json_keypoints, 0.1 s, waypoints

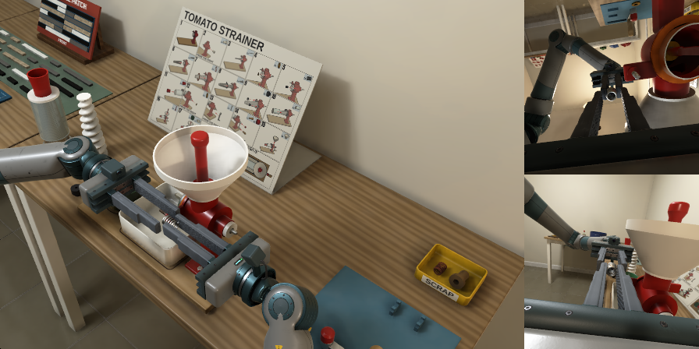R 488 16 217, 0 100 -1, 100 0 0, 18. L 488 47 218, -1 -100 0, 100 -1 0, 35. Base. Camera 93 -508 888, 58 49 -65, 65 -76 2
{"right": {"points": [487.5, -103.8, 218.1, 469.0, 16.2, 217.5, 506.5, 16.2, 217.4]}, "left": {"points": [489.3, 167.3, 217.3, 515.3, 47.0, 217.7, 460.8, 47.5, 217.8]}, "base": [0.0, 0.0, 0.000]}

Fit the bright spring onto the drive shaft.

{"right": {"points": [487.4, -103.3, 218.2, 477.6, 16.7, 217.6, 497.6, 16.7, 217.6]}, "left": {"points": [488.1, 164.2, 217.8, 514.8, 44.1, 217.8, 460.2, 44.4, 218.0]}}
